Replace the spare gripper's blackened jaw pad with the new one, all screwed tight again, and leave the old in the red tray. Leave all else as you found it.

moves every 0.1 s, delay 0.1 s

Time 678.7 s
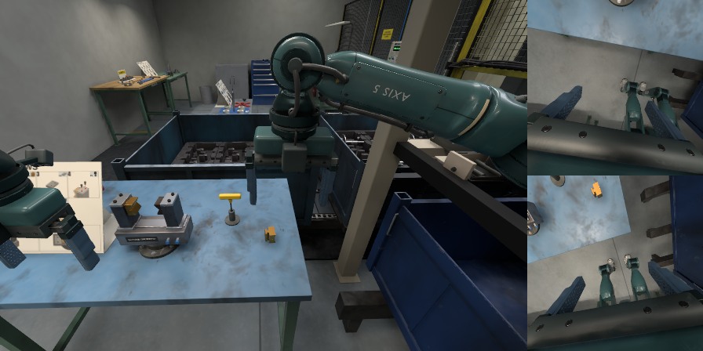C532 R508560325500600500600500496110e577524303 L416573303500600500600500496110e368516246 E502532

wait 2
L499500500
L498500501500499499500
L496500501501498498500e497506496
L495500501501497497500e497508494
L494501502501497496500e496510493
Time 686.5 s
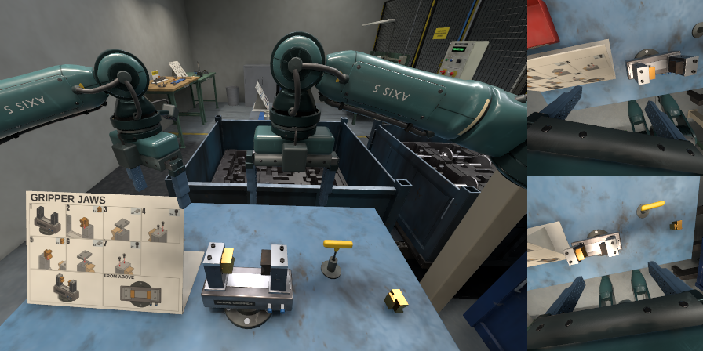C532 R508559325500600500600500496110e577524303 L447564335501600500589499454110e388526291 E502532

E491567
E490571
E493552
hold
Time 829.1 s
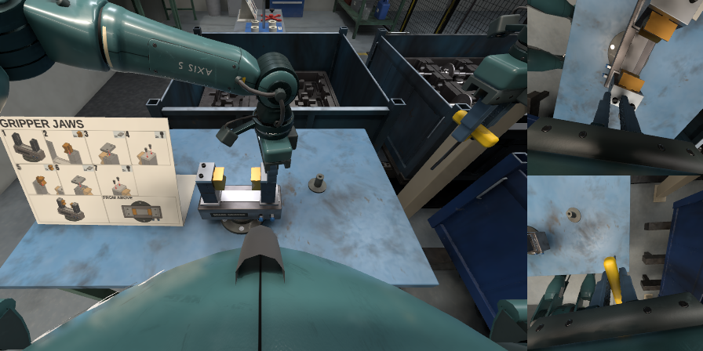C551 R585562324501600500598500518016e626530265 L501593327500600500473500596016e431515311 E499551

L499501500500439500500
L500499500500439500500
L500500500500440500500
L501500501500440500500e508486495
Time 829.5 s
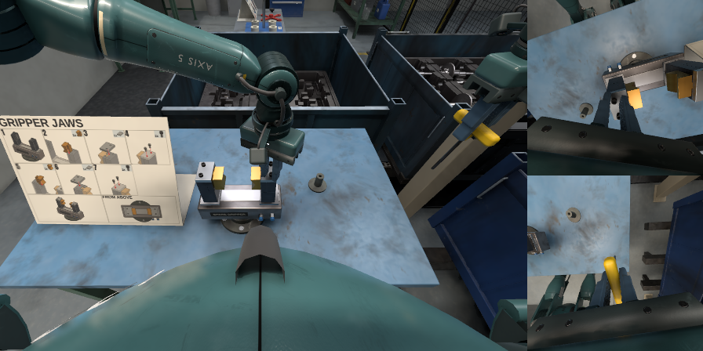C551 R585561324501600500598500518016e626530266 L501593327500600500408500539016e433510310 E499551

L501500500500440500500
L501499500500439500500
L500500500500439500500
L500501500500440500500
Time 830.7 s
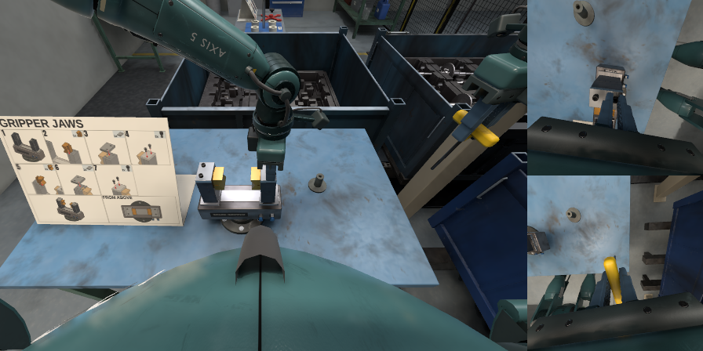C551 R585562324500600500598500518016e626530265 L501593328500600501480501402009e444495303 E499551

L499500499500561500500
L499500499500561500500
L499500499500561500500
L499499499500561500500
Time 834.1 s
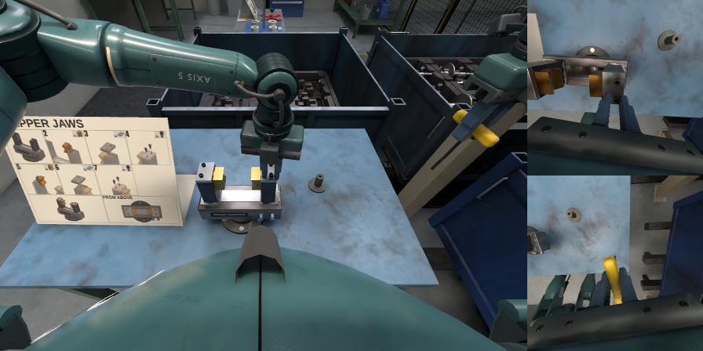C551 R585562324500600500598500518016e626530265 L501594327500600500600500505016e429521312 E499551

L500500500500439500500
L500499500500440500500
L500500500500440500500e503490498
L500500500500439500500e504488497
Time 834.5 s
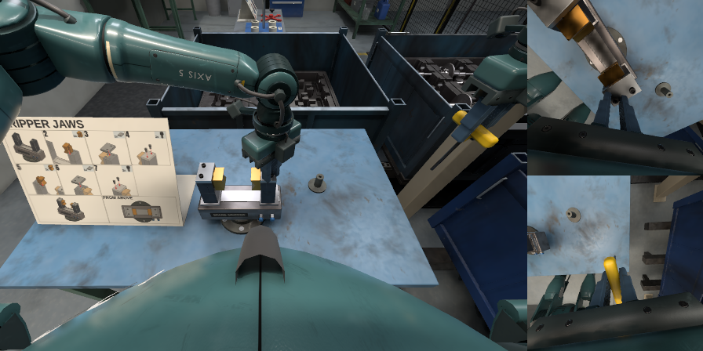C551 R585562324501600500598500518016e626530265 L501594327500600500567500574016e430519312 E499551

L500500499500439500500
L500499499500440500500
L500500500500440500500
L501500500500440500500
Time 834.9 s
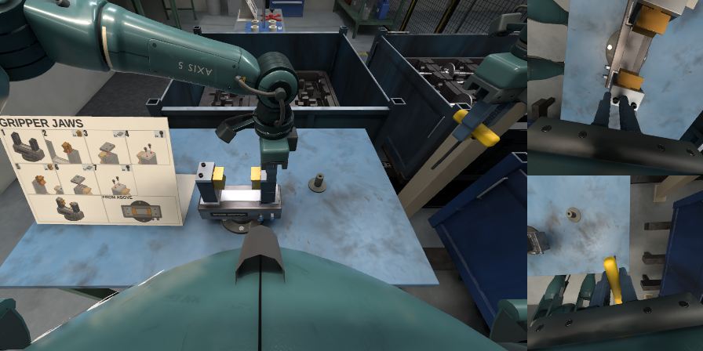C551 R585561324501600500598500518016e626530266 L501593327500600500473500596016e432514311 E499551

L500500500500439500500e506487496
L500500500500439500500e507485495
L500500500500440500500
L501500501500440500500
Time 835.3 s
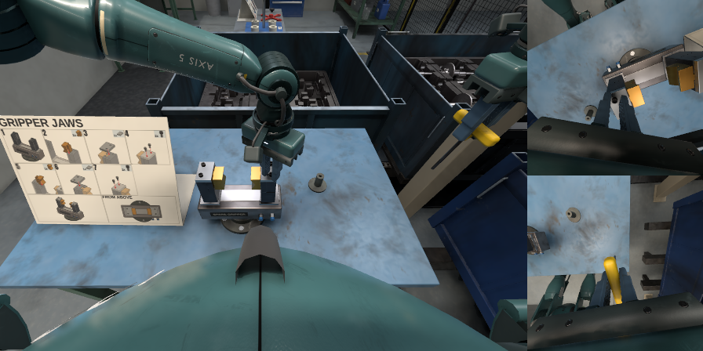C551 R585561324501600500598500518016e626530266 L501593327500600500413500548016e434509309 E499551

L500499501500440500500
L500499500500440500500
L500500499500440500500
L500500500500439500500
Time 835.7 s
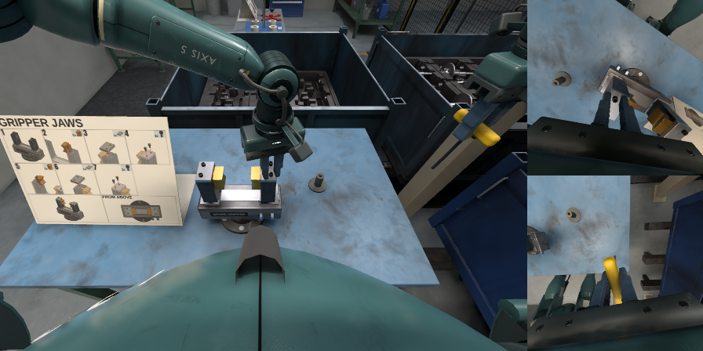C551 R585561324501600500598500518016e626530266 L502593328500600500407500463016e437504307 E499551

L500500500500439500500e514483492
L500500500500440500500
L500500500500440500500
L500500500499448500484
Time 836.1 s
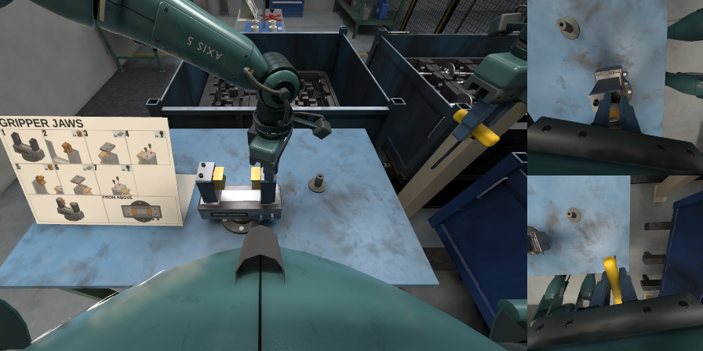C551 R585561324500600500598500518016e626530266 L501593328500600500472500404016e442498304 E499551

L500499500500489500500e506495497
L501499500500534500500e494506504
L500500500500556500500
L500500500500561500500
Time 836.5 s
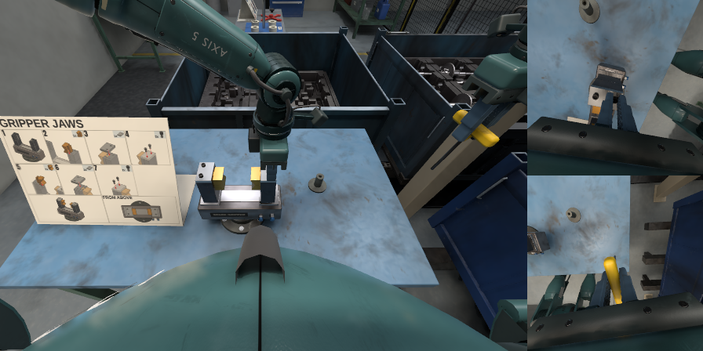C551 R585562324500600500598500518016e626530265 L502593328500600500480500402009e442497304 E499551

L500500500500561500500
L500500500500560500500
L500500500500560500500
L500500500500560500500
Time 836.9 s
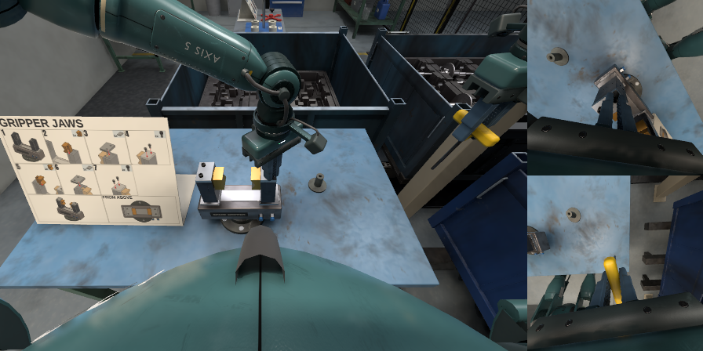C551 R585561324500600500598500518016e626530265 L502593327500600500411500455009e437504308 E499551

L500500500500561500500
L500500500500561500500e493511504
L500499500500560500500e494510503
L500499500500560500500e493511503
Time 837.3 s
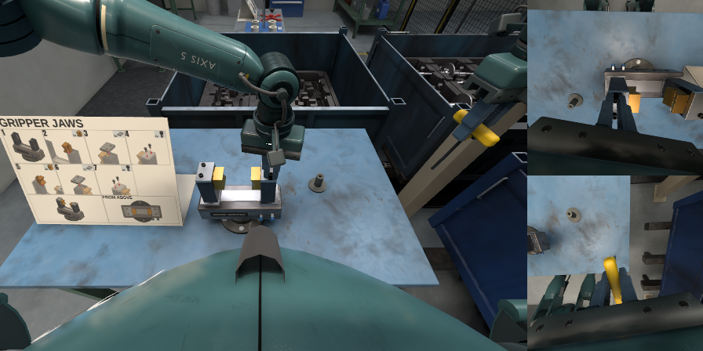C551 R585561324501600500598500518016e626530265 L502593327500600500405500532009e435509309 E499551

L500499500500560500500e494511504
L500499500500560500500e495510503
L500499500500561500500e495510503
L500499500500561500500e495510502
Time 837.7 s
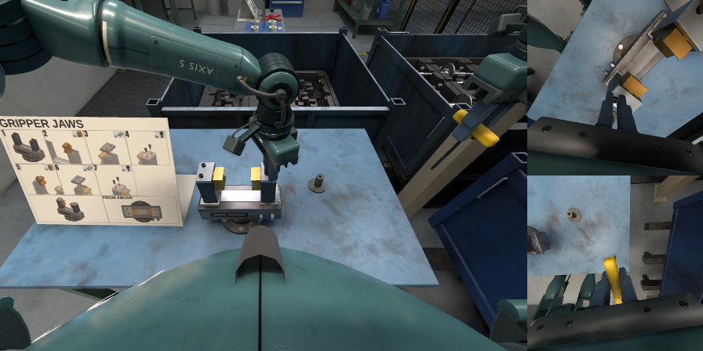C551 R585562324500600500598500518016e626530265 L501593327500600500465500594009e432513311 E499551

L500499499500560500500e496509502
L500499499500560500500e497509502
L500499499500561500500e497508502
L500499499500561500500e498508501
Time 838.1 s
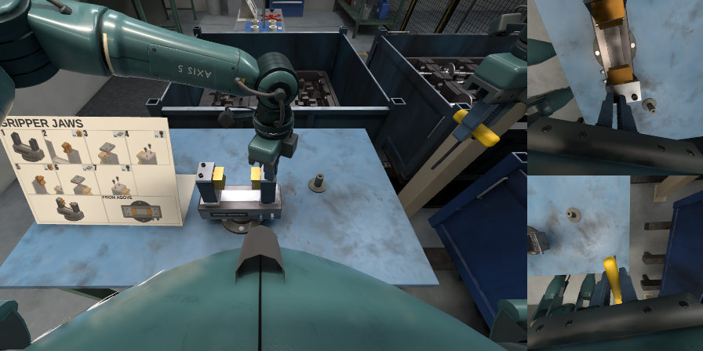C551 R585561324500600500598500518016e626530265 L501593327500600500551499586009e430518312 E499551

L500499498500560500500e498507501
L499499498500560501500
L499499498500561501500
L499499499499561501500
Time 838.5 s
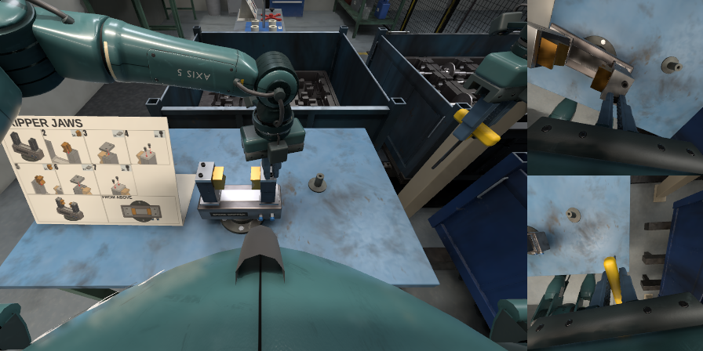C551 R585561324500600500598500518016e626530265 L501593327500600501600500502009e429522312 E499551

L499499499499561501500
L499499499500556500500e499502500
L499499499500536500500e499499500
hold
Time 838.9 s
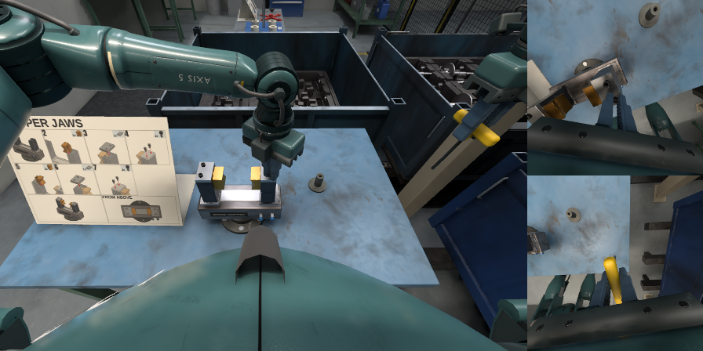C551 R585561324500600500598500518016e626530265 L501593328500600500574500432009e429524313 E499551

hold
hold
L499499499500475501514
L499499499500450500507
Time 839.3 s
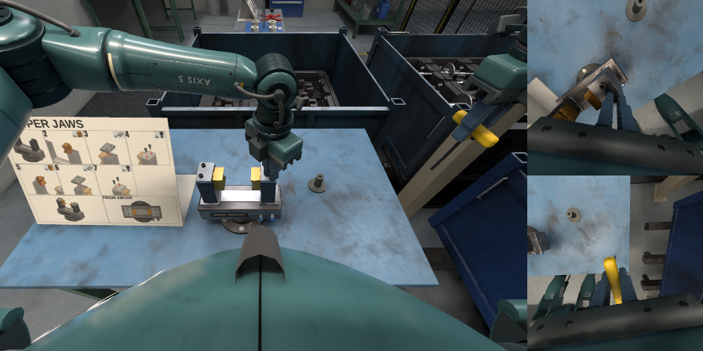C551 R585562324500600500598500518016e626530265 L501594328500600500565500424009e428524313 E499551

L499499500499439500500
L499500500499439500500
L500500500500440500500e503491498
L501500500500440500500e504490498
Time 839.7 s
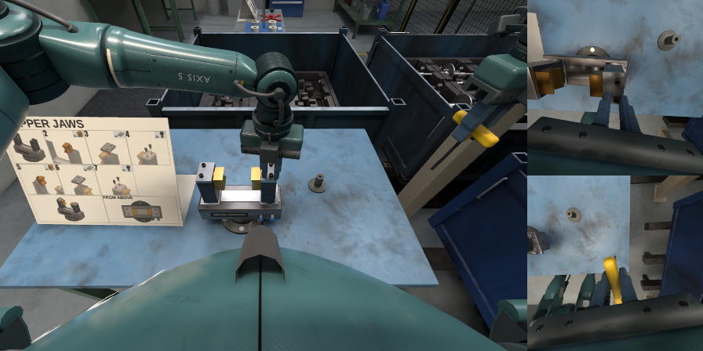C551 R585562324501600500598500518016e626530265 L501593328500600500600500494016e429523313 E499551

L501500500500439500500e503491499
L500500500500439500500e503492499
L499501500500440500500e502492498
L500501500500440500500e502492498
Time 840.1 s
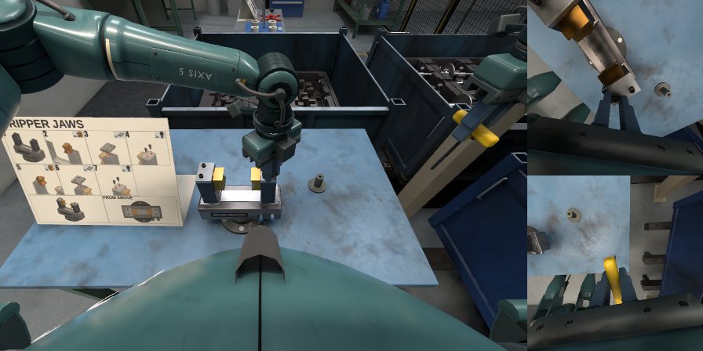C551 R585562324500600500598500518016e626530266 L501593327500600500567500575016e430519312 E499551

L500499500500440500500e503491498
L500499500500440500500e503490498
L500500500500439500500e504490497
L500500500500439500500e504489497
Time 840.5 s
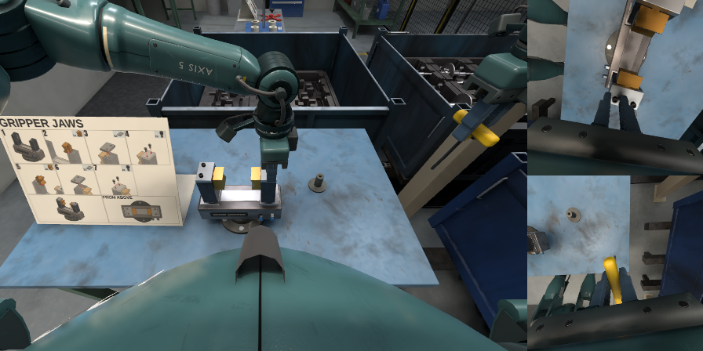C551 R585562324501600500598500518016e626530266 L501593327500600500484500599016e432515311 E499551

L500500499500440500500e504489497
L500499500500440500500e505487496
L500501500500439500500
L500500500500439500500
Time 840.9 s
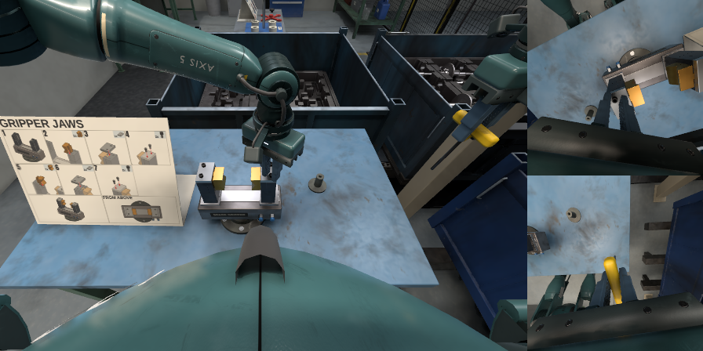C551 R585562324501600500598500518016e626530266 L501593327500600500413500549016e434510310 E499551

L500500500500440500500
L499500500500440500500
L500500500500440500500
L500500500500440500500
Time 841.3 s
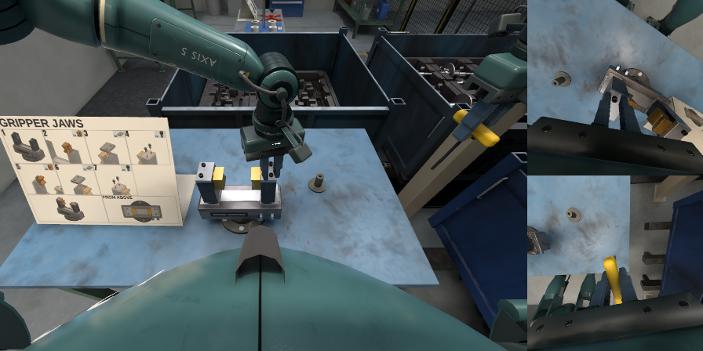C551 R585561324501600500598500518016e626530266 L501593328500600500412500452016e437503307 E499551

L500499501500439500500e514483491
L500499500500439500500
L500499500500440500500
L500500500500448500484
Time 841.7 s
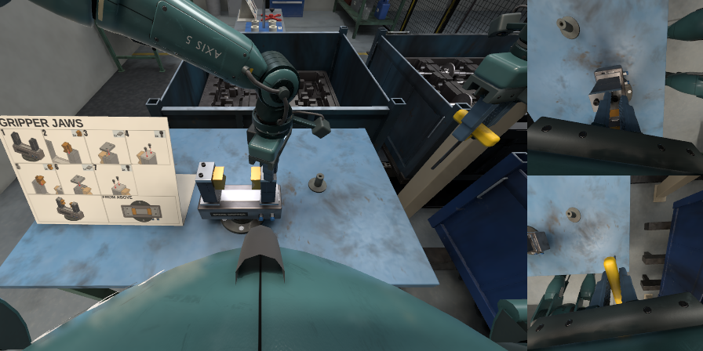C551 R585561324501600500598500518016e626530266 L501593328500600500472500404016e442497304 E499551

L500500500500489500500e506495497
L500500500500534500500
L500500501500557500500
L500500500500561500500
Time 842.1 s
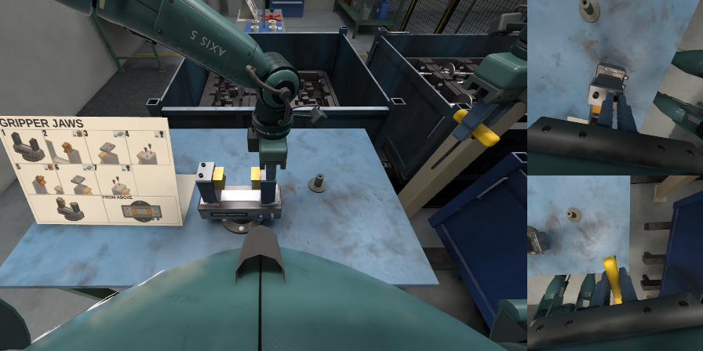C551 R585561324500600500598500518016e626530266 L501593328500600500490500400008e444496303 E499551

L500500500500560500500
L500500500500560500500
L500500500500561500500
L500500499500561500500
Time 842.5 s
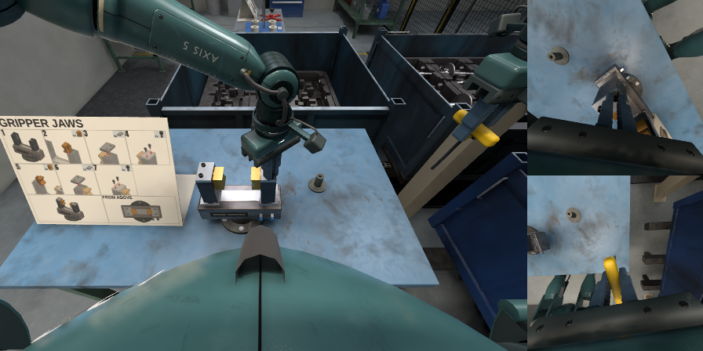C551 R585561324500600500598500518016e626530265 L501593328500600500416500445008e438503307 E499551

L500500500500560500500
L500500500500560500500
L499500499500560500500e495510503
L499500499500560500500
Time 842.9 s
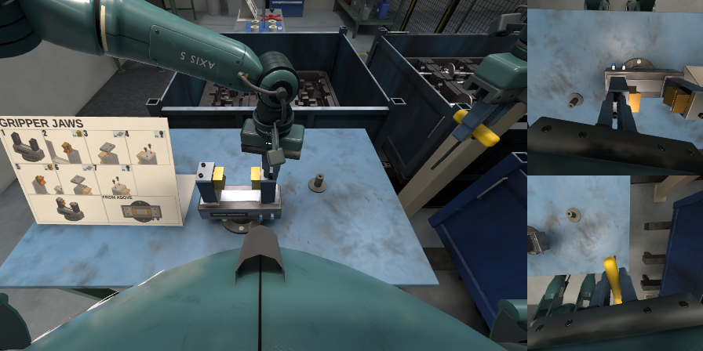C551 R585561324500600500598500518016e626530266 L502593328500600500405500532008e434509309 E499551

L499500499500561501500
L498500499500561501500
L498500500500561500500
L498500500500560500500e496508502
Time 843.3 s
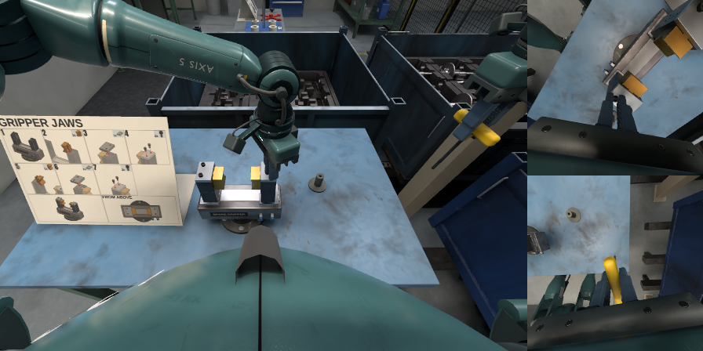C551 R585561324500600500598500518016e626530265 L502593327500600500466500594008e432514311 E499551

L498500500500560500500e497506502
L498500500500561501500
L498500500501561501500
L499499500501560500500
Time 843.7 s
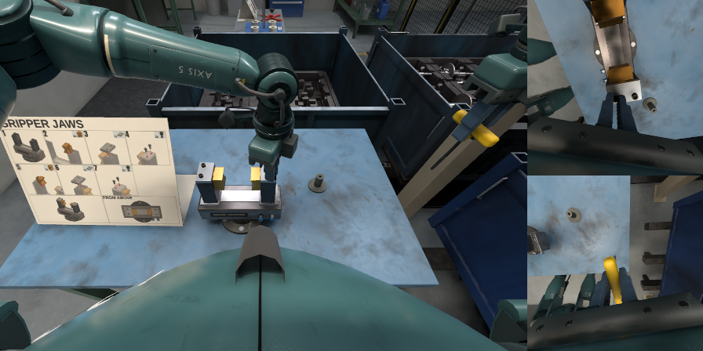C551 R585562324500600500598500518016e626530265 L501594327501600500552500585008e430518312 E499551

L499499500500560500500
L499499500500560501500
L499499500500560501500e499504500
L499499500500561500500e499503500
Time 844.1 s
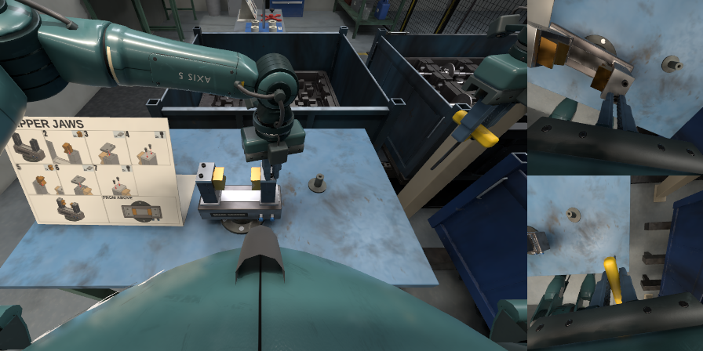C551 R585562324500600500598500518016e626530265 L501594327500600500599500513008e429522313 E499551

L499499501500561500500e499504501
L500499501500556500500
L500499501500535500500
L500499501500513500500
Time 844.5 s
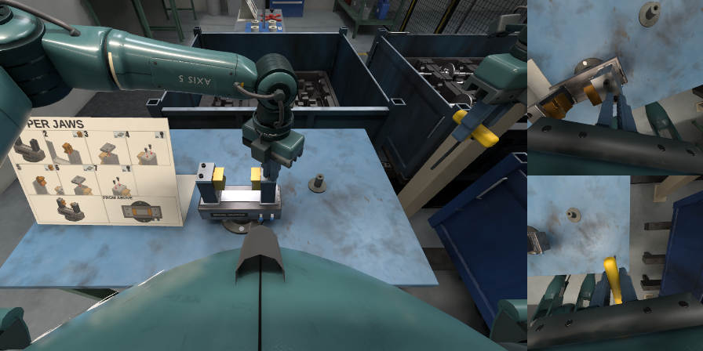C551 R585562324500600500598500518016e626530265 L501594328500600500574500432008e429524313 E499551

hold
hold
L500497501501500500514
L500495500501497500508
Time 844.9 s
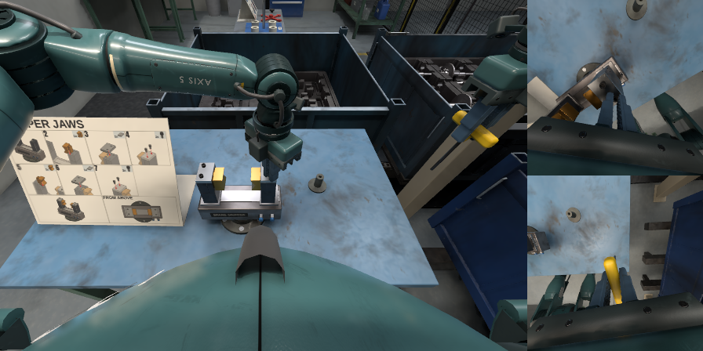C551 R585562324500600500598500518016e626530265 L501594328500600499565500424008e429525313 E499551

L500493500500480500500
L500494499500462500500
L500495500500450500500
L500497501500445500500e502490498
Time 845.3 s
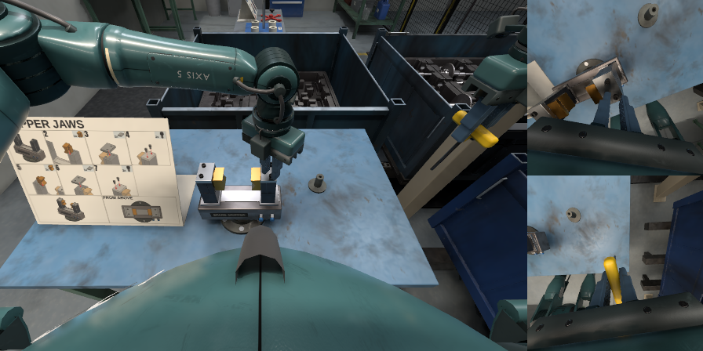C551 R585562324501600500598500518016e626530265 L501591328500600500588500453016e429522312 E499551

L501499503500442500500e503490498
L501500503500442500500e503492498
L500500503500442499500e502493499
L499499503500442499500e501492498
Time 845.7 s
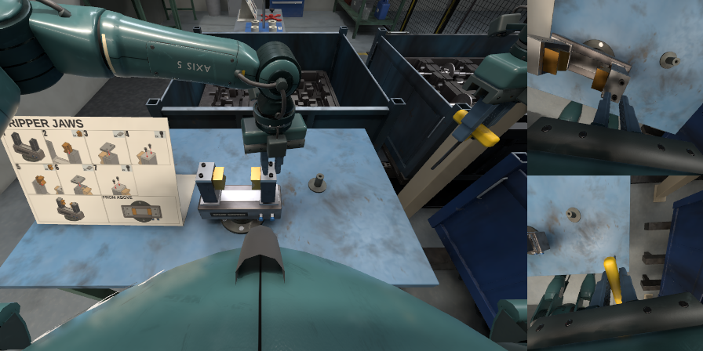C551 R585561324501600500598500518016e626530266 L501590328500600500597500525016e430519312 E499551

L500499503500442500500e503492498
L500500503500442500500e504493498
L501500503500442500500e503491498
L500501503500442500500e504491498
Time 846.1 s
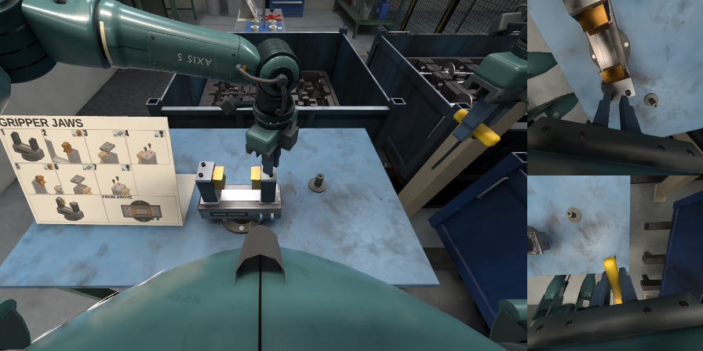C551 R585561324501600500598500518016e626530266 L501589330500600500544500590016e431515311 E499551

L500500504500442500500e504491498
L500500504500442500500e504491498
L500499505500442500500e505490497
L500500504500442500500
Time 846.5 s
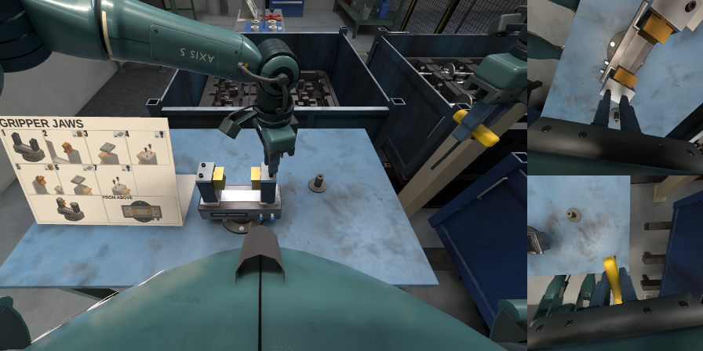C551 R585562324500600500598500518016e626530265 L501590331500600500460500592016e433512310 E499551

L500500503500442500500
L500500504501442500500
L499500504500442500500
L499500504500443500500e508487495
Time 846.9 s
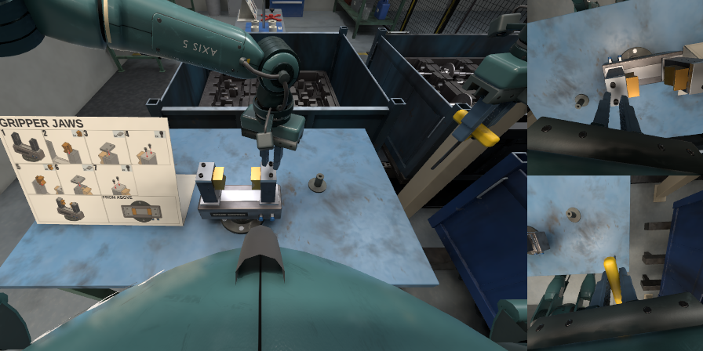C551 R585561324501600500598500518016e626530266 L501590333500600500404500529016e435508309 E499551

L500500503500442500500
L500499503500442500500
L500500503500442500500
L500501503500442500500
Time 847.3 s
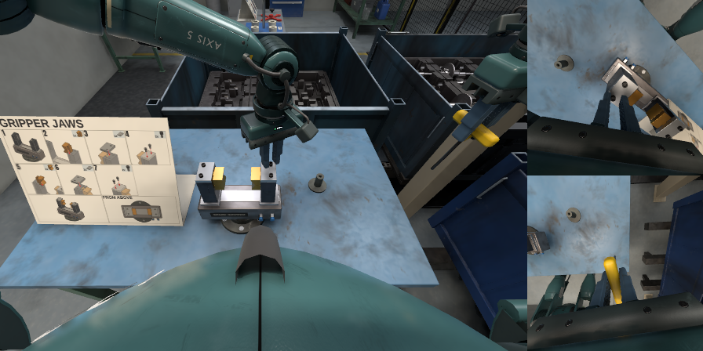C551 R585562324501600500598500518016e626530266 L501590335500600500415500447016e439503307 E499551

L500503502500442500500
L500506501500443500500
L500507500500449500500
L500505500500461500484
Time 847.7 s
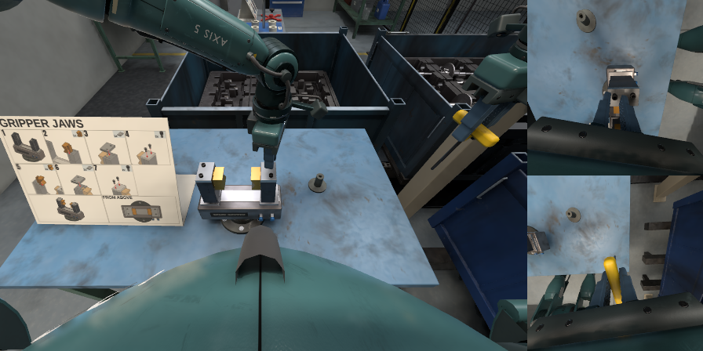C551 R585562324501600500598500518016e626530266 L501592336500600500485500401016e444498304 E499551

L500503499500499500500
L500501500500538500500
L500501499500557500500
L500501499500561500500
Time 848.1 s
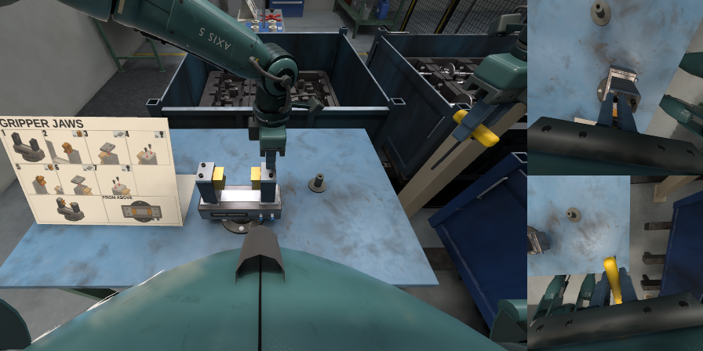C551 R585562324500600500598500518016e626530265 L501593336500600500491500400009e445498304 E499551

L500501499500562500500
L500501499500562500500e491513506
L500501499500561501500
L500501499500561501500
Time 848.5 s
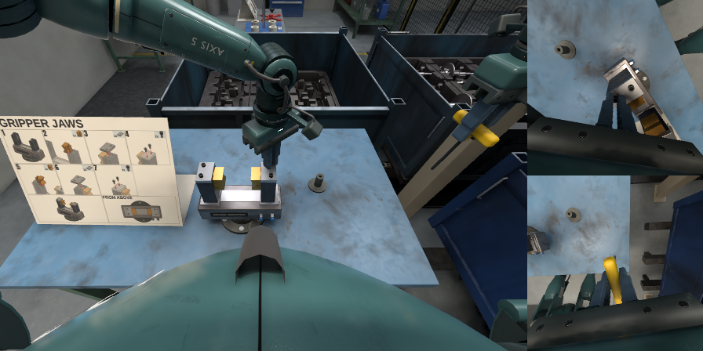C551 R585561324501600500598500518016e626530265 L502593336500600501416501445008e440504307 E499551

L500501499499561500500
L499501499499561500500
L499501499500561500500
L499501499500561500500
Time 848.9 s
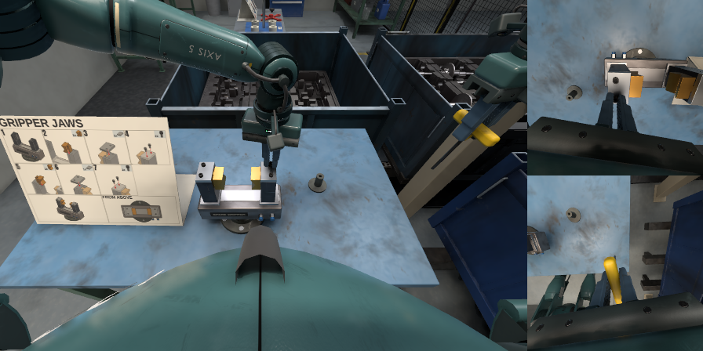C551 R585561324500600500598500518016e626530265 L502593335500600500405500531008e436510310 E499551

L499501499500560501500e496509503
L499501499500560501500e497508502
L499501499500561501500e496509502
L498501499500561500500e495510502
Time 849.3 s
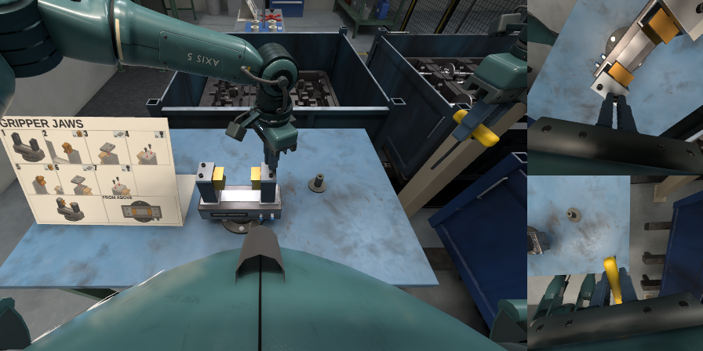C551 R585561324500600500598500518016e626530266 L502593335500600501465499594008e434514311 E499551

L499501499499560500500
L499501499500560501500
L499501500500561501500
L499501500500561501500
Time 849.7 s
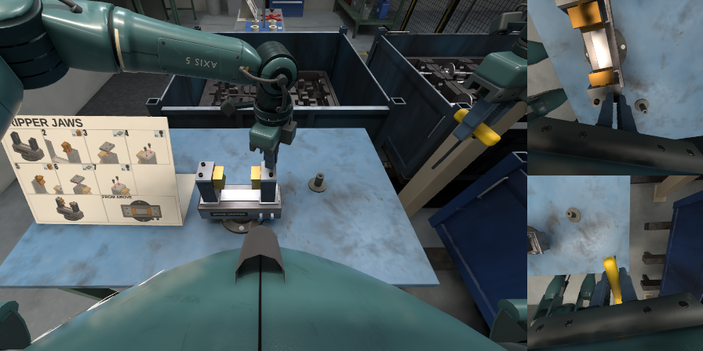C551 R585561324501600500598500518016e626530266 L501592335501600500551499586008e432518312 E499551

L499501500500560500500e498506501
L499501500500560500500e498505501
L499501500500561501500e499506501
L499501500500561501500e499507502
